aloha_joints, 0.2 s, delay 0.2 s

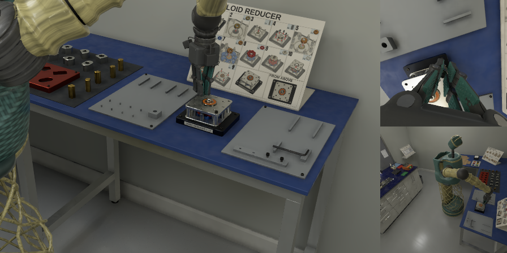R joints 125 26 31 108 -64 -44 -17, 713 -165 74, 1 1 -100, 94 -33 0, 12. Torso joints 704. Base. Camera -330 -1062 722, 64 58 -50, 69 -73 5
[2.183, 0.451, 0.537, 1.885, -1.115, -0.776, -0.290, 0.10, 0.704, 0.000, 0.000, 0.000]

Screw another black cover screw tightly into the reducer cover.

[2.167, 0.416, 0.553, 1.851, -1.086, -0.787, -0.290, 0.10, 0.704, -0.001, 0.000, -0.002]
